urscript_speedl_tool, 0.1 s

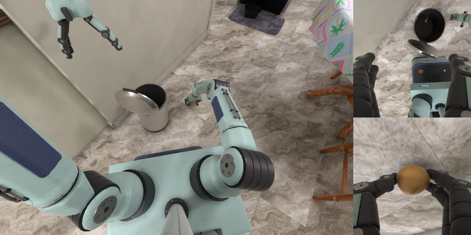R 146 1120 734, -4 98 21, -98 0 -18, 52, tips 0 -38 176, 15 37 178, -15 36 178. L -317 366 485, 0 100 0, 98 0 17, 152, tips 0 92 177, 15 -91 178, -15 -91 178. Camera 1167, 0 89 46, 100 0 0

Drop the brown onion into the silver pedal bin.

speedl(in_tool([-0.021, -0.001, -0.116, 0.00, 0.00, 0.00]), a=5) # right
rq_move(193) # right
set_thumb([0.000, 0.000, 0.000]) # right
set_index([0.000, 0.000, 0.000]) # right
set_middle([0.000, 0.000, 0.000]) # right
speedl(in_tool([0.000, 0.000, 0.000, 0.00, 0.00, 0.00]), a=5) # left
rq_move(0) # left
set_thumb([0.000, 0.000, 0.000]) # left
set_index([0.000, 0.000, 0.000]) # left
set_middle([0.000, 0.000, 0.000]) # left
